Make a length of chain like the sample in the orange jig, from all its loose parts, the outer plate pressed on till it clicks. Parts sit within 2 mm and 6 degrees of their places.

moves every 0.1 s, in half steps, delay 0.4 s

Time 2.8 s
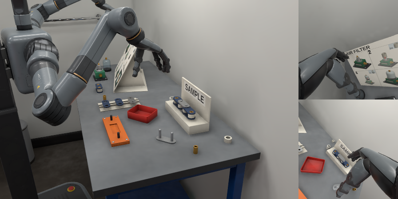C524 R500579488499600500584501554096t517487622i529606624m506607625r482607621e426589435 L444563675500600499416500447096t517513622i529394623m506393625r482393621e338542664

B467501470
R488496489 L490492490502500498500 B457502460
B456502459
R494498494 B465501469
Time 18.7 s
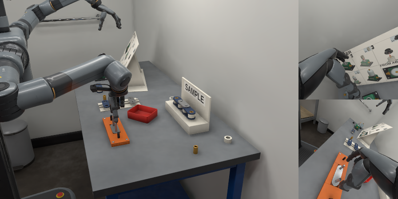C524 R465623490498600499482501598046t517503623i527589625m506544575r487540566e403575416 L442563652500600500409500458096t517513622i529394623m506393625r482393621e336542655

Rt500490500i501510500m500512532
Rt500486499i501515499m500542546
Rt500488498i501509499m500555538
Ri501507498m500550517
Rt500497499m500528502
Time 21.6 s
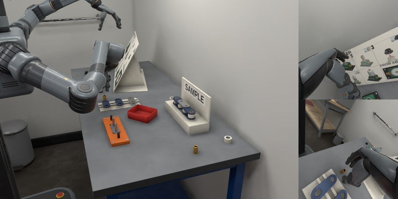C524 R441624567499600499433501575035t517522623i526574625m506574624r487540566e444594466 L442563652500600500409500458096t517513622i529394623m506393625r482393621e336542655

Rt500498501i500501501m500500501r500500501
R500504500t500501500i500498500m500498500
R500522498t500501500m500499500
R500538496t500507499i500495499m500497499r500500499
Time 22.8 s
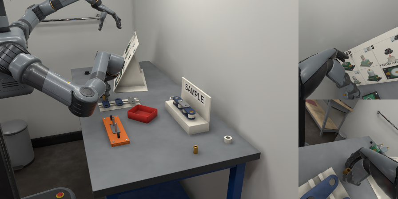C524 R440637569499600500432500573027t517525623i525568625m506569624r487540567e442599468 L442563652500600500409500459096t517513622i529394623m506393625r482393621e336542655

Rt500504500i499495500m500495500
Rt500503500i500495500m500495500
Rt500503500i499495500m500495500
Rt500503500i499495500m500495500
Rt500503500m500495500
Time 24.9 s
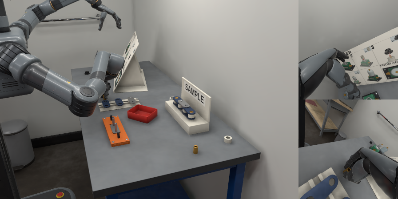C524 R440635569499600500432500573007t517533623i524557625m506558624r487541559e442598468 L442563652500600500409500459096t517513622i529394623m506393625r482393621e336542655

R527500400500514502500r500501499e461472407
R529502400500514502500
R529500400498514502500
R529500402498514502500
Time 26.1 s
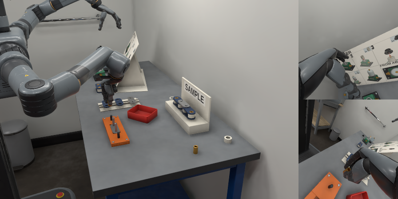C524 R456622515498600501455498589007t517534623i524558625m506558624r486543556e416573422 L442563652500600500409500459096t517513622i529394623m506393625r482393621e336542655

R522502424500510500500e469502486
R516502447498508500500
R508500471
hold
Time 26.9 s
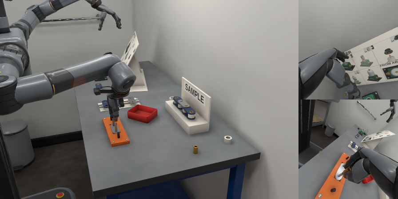C524 R465622483497600501468498595007t517534623i524558625m506558624r486543556e403570415 L442563652500600500409500459096t517513622i529394623m506393625r482393621e336542655

R500514498504500506500t503512497i499492497
R500514500
R500518500
R500524500
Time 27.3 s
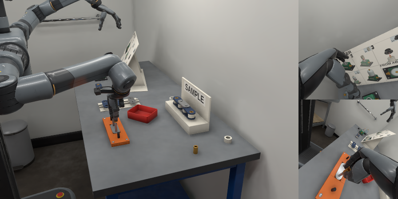C524 R465623483495600502468497595007t517534623i524558625m506558624r486543556e404570416 L442563652500600500409500459096t517513622i529394623m506393625r482393621e336542655

R500526500
R500526500
R500526500
R500526500
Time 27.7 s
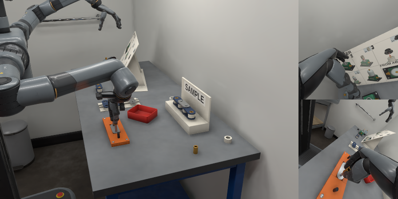C524 R465627483494600503468495595007t518534623i524557625m506557624r486543556e404572416 L442563652500600500409500459096t517513622i529394623m506393625r482393621e336542655

R500516500
Rt501512496
hold
hold
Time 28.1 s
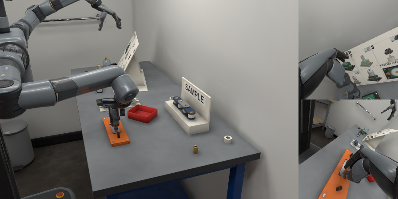C524 R465632483494600503468495595007t518534623i524557625m506557624r486543556e404573416 L442563652500600500409500459096t517513622i529394623m506393625r482393621e336542655

Rt500506498i500496499m500498499
Rt501500500i500499500m500499500
Rt500499500i500501500m500501500
Rt500498500i500502500m500502500
Rt500498500i500502500m500503500
Rt500498500i500503500m500503500
Rt500493500i501509499m500508500r500499504
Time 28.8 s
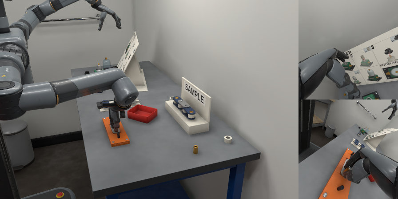C524 R465634483494600503468495595009t518532623i525558625m506558624r486543556e405574416 L442563652500600500409500459096t517513622i529394623m506393625r482393621e336542655

Rt499495500r500499505
Ri501506500r500499505
Rr500499505
R500486500r500499505
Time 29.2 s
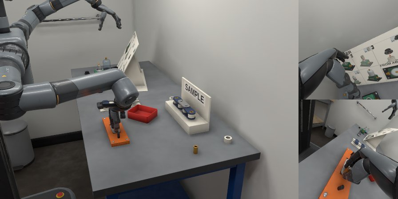C524 R465634483494600503468495595016t518529623i525562625m506562624r486543557e405574416 L442563652500600500409500458096t517513622i529394623m506393625r482393621e336542655

R500462500r500499504e498484498
R510448495500506500500t500496500i500503500m500504500r500499503e498480498
R529448486500516500500e500480498
R549462478500524500500e508482501
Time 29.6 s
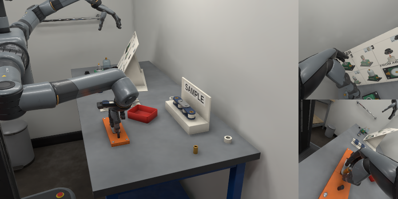C524 R466633483494600503468495595026t517526623i525569625m506568624r487541564e404574416 L442563652500600500409500459096t517513622i529394623m506393625r482393621e336542655

R562480473500530500500e510492503
R568494469498534498500e515494507
R566502469498534498500e512494505
R566500469498536498500e512496505
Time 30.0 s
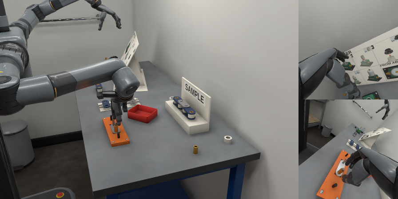C524 R471623481494600504479495598032t517522623i526571625m506571624r487540567e405570416 L442563652500600500409500458096t517513622i529394623m506393625r482393621e336542655

R568498471498536498500e517494507
R568500471500534498500
R568500469500534498500
R568500469498534498500
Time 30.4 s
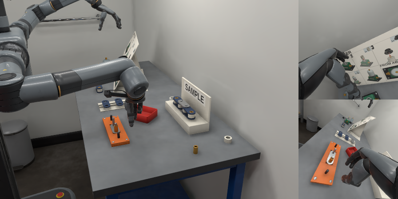C524 R484622475496600504501496600033t517522623i526572625m506572624r487540567e407569417 L442563652500600500409500459096t517513622i529394623m506393625r482393621e336542655

R568500471498534498500
R568500471498536498500
R566500471498536496500
R566500471498534496500
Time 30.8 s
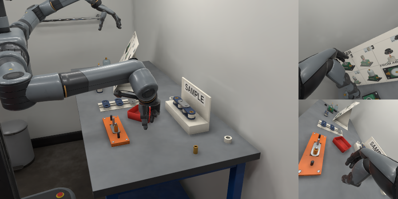C524 R499622468497600504527497596033t517522623i526572625m506572624r487540567e412569419 L442563652500600500409500459096t517513622i529394623m506393625r482393621e336542655

R568500471498534498500
R568500471496534498500
R566502471496534498500
R568500471498534498500
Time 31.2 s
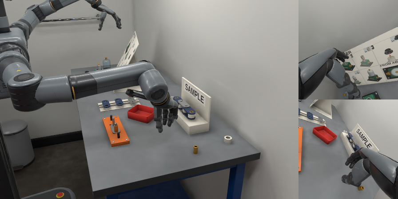C524 R516622461499600503554498584033t517522623i526572625m506572624r487540567e419572424 L442563652500600500409500459096t517513622i529394623m506393625r482393621e336542655

R568502469498536500500
R558512474498530500500
R541530483498520498500
R523532492498512498500
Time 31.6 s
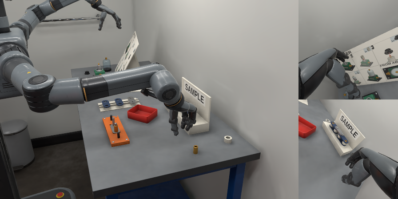C524 R531622455500600501574499568033t517522623i526572625m506572624r487540567e427575430 L442563652500600500409500459096t517513622i529394623m506393625r482393621e336542655

R508518497
hold
hold
R500500500
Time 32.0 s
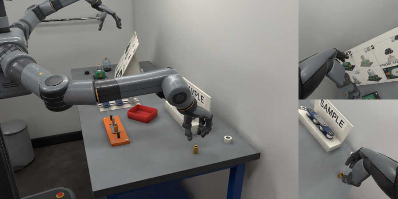C524 R540627451499600501584500555033t517522623i526572625m506572624r487540567e433578437 L442563652500600500409500458096t517513622i529394623m506393625r482393621e336542655

R498512498t500502500i500498500
R494530496t500506499i500496499m500498499r500500499
R494540496t500502500i500498500m500498500r500501500e494510498
R496542498t500503500i500498500m500499500e498508502
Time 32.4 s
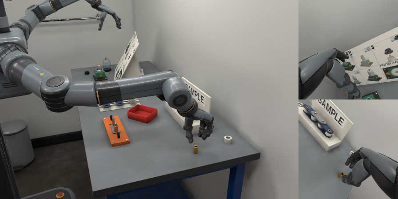C524 R540627451500600500584500554033t517522623i526572625m506572624r487540567e433579437 L442563652500600500409500458096t517513622i529394623m506393625r482393621e336542655

R498530500t501507499i500497500m500497500r500500498
R498516500t500499500i500499500m500500501r500499500
Ri500501500m500499501r500500501
hold
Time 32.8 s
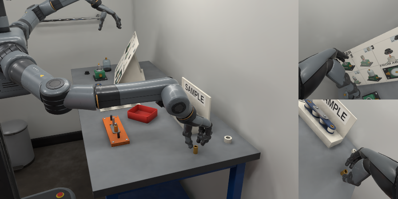C524 R540634450500600500584500554027t517525623i526569625m506570624r487540566e432580437 L442563651500600500409500459096t517513622i529394623m506393625r482393621e336542655

Rt500503501i500495500m500495500
Rt500504501i500495500m500494500
Rt500504500i500495500m500494500
Rt500505500i499495500m500494500
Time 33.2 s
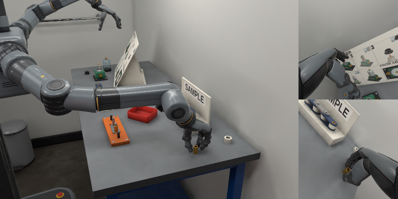C524 R539637450500600500584500554027t517525623i525568625m506569625r487540567e432581437 L442563652500600500409500459096t517513622i529394623m506393625r482393621e336542655

Rt500505500i500495500m500494500
Ri499495500m500494500
Rt500505500i500496500
Rt500503499i500498499m500498499r500500499
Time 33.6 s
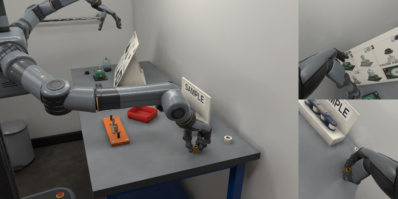C524 R539637450500600500584500554016t517529624i525563625m506562625r487541567e432581437 L442563652500600500409500458096t517513622i529394623m506393625r482393621e336542655

Rt501509497i500496498m500496497r500500498
Rt501514495i500494497m500494496r500500497
Rt501515495r500500497
Ri499493498m500493497r500500497
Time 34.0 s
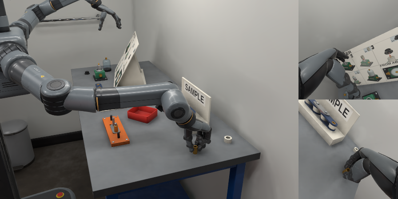C524 R539637450500600500584500554009t517532624i525559625m506558625r487541567e432581437 L442563652500600500409500458096t517513622i529394623m506393625r482393621e336542655

Rr500500497
Rr500500497
Rr500500497
R500484500
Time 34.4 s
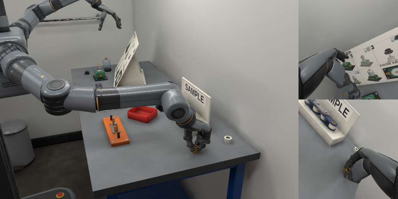C524 R539637450500600500584500554007t517535623i525559624m506558624r487541563e432581437 L442563652500600500409500459096t517513622i529394623m506393625r482393621e336542655

R500458500r500501497
R486436505500496500500
R457430513500488500500
R429444521500478498500r500501498
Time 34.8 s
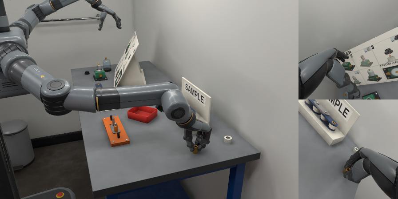C524 R539637450500600500584500554007t517534623i525558625m506558624r487541560e432581437 L442563652500600500409500459096t517513622i529394623m506393625r482393621e336542655

R408472527502470500500
R396494532502466502500
R394500534502464502500e435440457 Le500502500
R397502538502464502500e437458467
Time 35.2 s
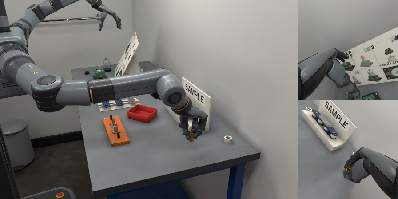C524 R531623452501600500579500561007t517534623i525558625m506557624r487542557e425574429 L442563652500600500409500459096t517513622i529394623m506393625r482393621e336542655

R397502540502464502500e440500470 Le500500500
R392502536502464502500e438526471 L498500502
R392502532502464502500e436536475
R392500530502466502500e434538479 L500498498
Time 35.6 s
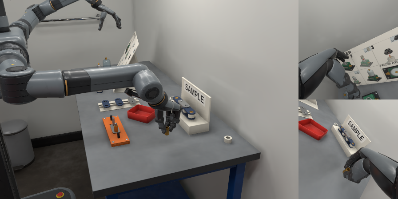C524 R509622459501600501561499579007t517534623i525558625m506557624r486542556e410563419 L442563651500600500409500459096t517513622i529394623m506393625r482393621e336542655

R392498530502466502500e439536484
R406506527502468502500e449530490
R429518521502476502500e466516495
R457522513502484502500e480510497
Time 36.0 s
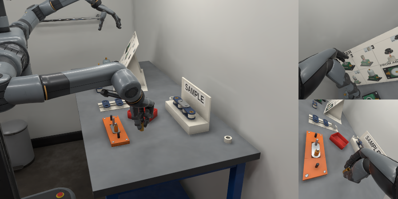C524 R486622467501600502538498592007t517534623i525558625m506557624r486542556e396570413 L442563652500600500409500458096t517513622i529394623m506393625r482393621e336541655

R482514505
hold
R500500500500500502500
R498498500
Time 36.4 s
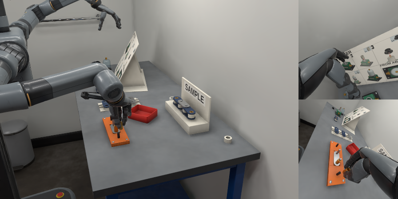C524 R470625472500600503521497598007t517534623i525558625m506557624r486542556e387574411 L442563652500600500409500459096t517513622i529394623m506393625r482393621e336542655

hold
R500502498
R502508496500500504500
R502512496
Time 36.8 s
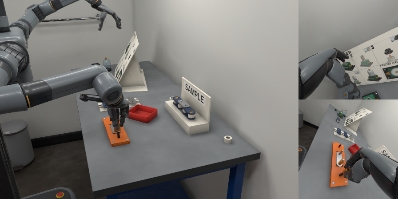C524 R469625472499600504520497598007t517534623i525558625m506557624r486542556e387575411 L442563652500600500409500459096t517513622i529394623m506393625r482393621e336542655

R500514498
R500516498
R498518500
R498522500
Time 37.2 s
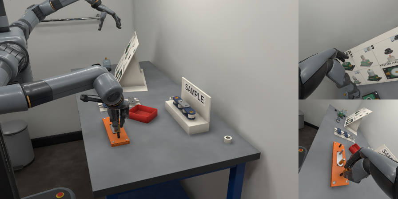C524 R469627471497600504520497598007t517534623i525558625m506557624r486542556e388575411 L442563652500600500409500459096t517513622i529394623m506393625r482393621e336542655

R500524500
R502520500
hold
hold
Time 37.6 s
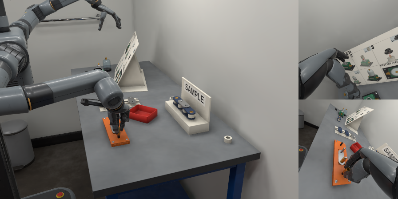C524 R469630471497600504520497598007t517534623i525558625m506557624r486542556e388575411 L442563652500600500409500458096t517513622i529394623m506393625r482393621e336542655

R500502500
L502500500
Rt502513496i499492497m500494498
Rt502511497i500494498m500495498
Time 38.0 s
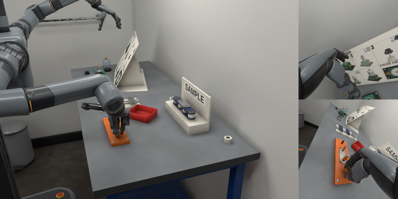C524 R469633471497600504520497598007t517534623i525558625m506557624r486542556e388576412 L442563652500600500409500459096t517513622i529394623m506393625r482393621e336542655

Rt501504499i500498499m500498499
Rt500499500i500501500m500501500
Ri500501500
Rt500498500i500502500m500502500
Rt500498500i500502500m500502500
Rt500495500i501506500m500506500r500500501
Rt500493500i501508500m500509500r500499505
Rt500495500i501506500m500507500r500497506
Rr500498507
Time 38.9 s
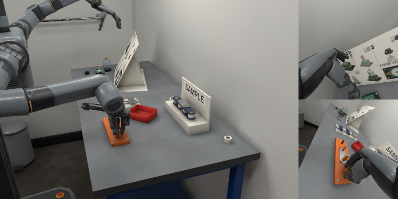C524 R469633471497600504520497598012t517532624i525561625m506560625r486542556e388576412 L442563652500600500409500459096t517513622i529394623m506393625r482393621e336542655

R500496500r500499505
R500476500r500500504
R498454504t500498500i500502500m500502500
R496446532500494500500t500493500i501507500m500507500e512480499
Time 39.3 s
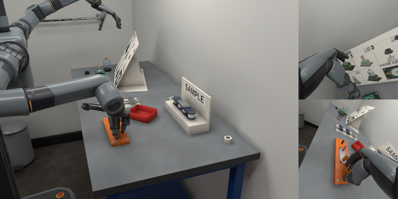C524 R469633471497600504520497598025t517526623i525568625m506568625r487540562e388576412 L442563652500600500409500458096t517513622i529394623m506393625r482393621e336542655

R493456565500488500500t500487500i501513500m500513500
R491472591500484500500t500483500i502516500m500516500
R490490605500482500500t500482500i502518500m500518500 L500500502
R490498611500480498500t500481500i502518500m500518500e570448521
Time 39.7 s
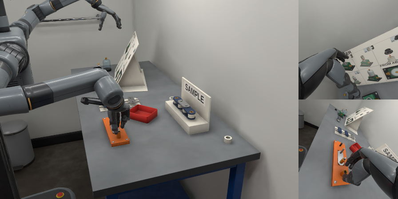C524 R469627472497600504520497598027t517525623i526569625m506569625r487540566e388576411 L442563651500600500409500459096t517513622i529394623m506393625r482393621e336542655

R488500609502480498500t500482500i501515501m500518500e579430532
R489500589502484498500t500486498i501513499m500514499e565422535 L500500500
R493500567502490498500m500508500e546464527
R496500558502490498500t500497499e539530517
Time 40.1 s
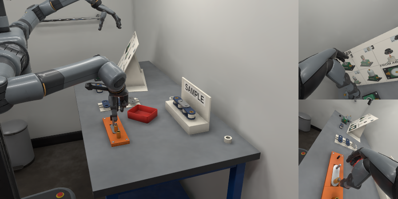C524 R467622492497600503507497600066t517506624i527589625m506588625r487540566e397569413 L442563652500600500409500458096t517513622i529394623m506393625r482393621e336542655

R497500564502488500500m500501500e543570517
R492502585502484500500
R490500605502482498500
R488500613502480498500
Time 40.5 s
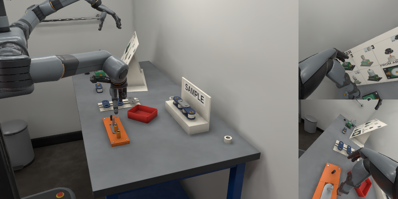C524 R465622512498600502495498600096t517490622i529604624m506605625r487540566e413559421 L442563652500600500409500458096t517513622i529394623m506393625r482393621e336542655

R488500611502480498500 L498502504
R488500609502482498500
R489508595502484498500
R493528565502488498500
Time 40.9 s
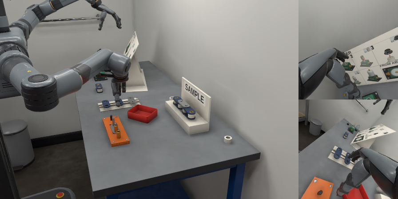C524 R462622533498600502481497598096t516489622i529604624m506605625r487540566e427577431 L442563651500600500409500459096t517513622i529394623m506393625r482393621e336542655

R497538534502494498500 L500500498
R499524510
hold
hold
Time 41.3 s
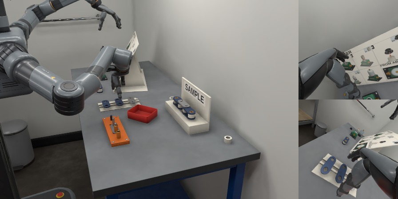C524 R460625553498600502469497595096t516489622i529604624m506605625r487540566e438587448 L442563652500600500409500458096t517513622i529394623m506393625r482393621e336542655

hold
hold
hold
hold
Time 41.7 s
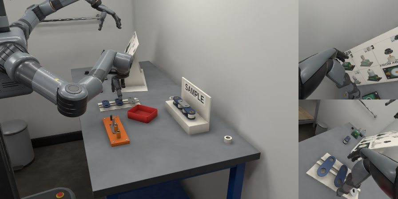C524 R460628555499600503468497595096t516489622i529604624m506605625r487540566e438589449 L442563651500600500409500458096t517513622i529394623m506393625r482393621e336542655

hold
R500500500
hold
hold
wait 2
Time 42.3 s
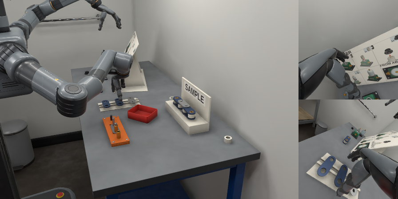C524 R460628555499600503469497595096t516489622i529604624m506605625r487540566e438589449 L442563652500600500409500459096t517513622i529394623m506393625r482393621e336542655

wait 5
R502520500
R504540498t500502501i500498501m500497500
R502546498
R500538500m500498500
R500522500
hold
hold
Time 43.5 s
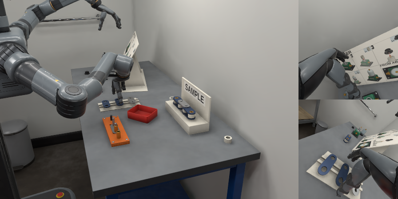C524 R461634554499600503469497595096t516489623i529604624m506604624r487540566e437592449 L442563652500600500409500458096t517513622i529394623m506393625r482393621e336542655

Rt500504500i500498500m500497500
Rt500510500i499492500m500491500
Rt500513500i499489500m500488500
Rt500512500i499490499m500488500
Rt500502500i500501500m500499500
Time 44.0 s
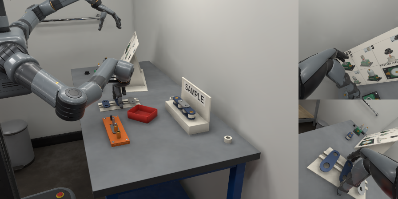C524 R460638555499600503469497595095t517491623i529602625m506603624r487540566e437593449 L442563652500600500409500459096t517513622i529394623m506393625r482393621e336542655

Rt500507501i500500501m500499500
Rt500512501i500497501m500496500r500500497
Rt501515501i500494501m500493500
Rt501513501r500500497
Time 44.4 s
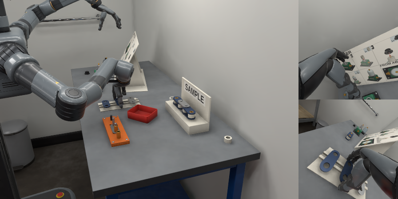C524 R460638554499600503469497595077t517500623i528594625m506594625r487540566e437593449 L442563652500600500409500459096t517513622i529394623m506393625r482393621e336542655

Rt501513501i500493501m500492500r500500497
Rr500500497
hold
Rr500500497
